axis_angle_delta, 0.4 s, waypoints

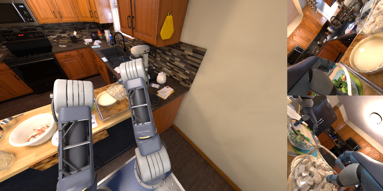R 778 -273 1186, 34 29 -89, 72 54 45, 26, tips 10 32 105, 19 71 92, 4 71 94, -12 70 92. L 823 15 1140, 25 -7 -97, -93 25 -26, 81, tips 13 10 103, 18 -89 104, 3 -89 105, -11 -90 102. Camera 132 -47 1701, 60 -41 -69, -56 -83 0

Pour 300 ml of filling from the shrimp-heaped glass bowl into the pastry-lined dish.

right position: -2.3 -5.7 0.9; rotation: 0.26 -0.37 -0.89 5.2; gripper: 1.1; thumb: 0.1 2.1 -0.8; index: 0.0 -0.4 -0.3; middle: 0.0 -0.1 0.0; ring: 0.0 -0.4 -0.3
left position: 0.0 0.0 0.0
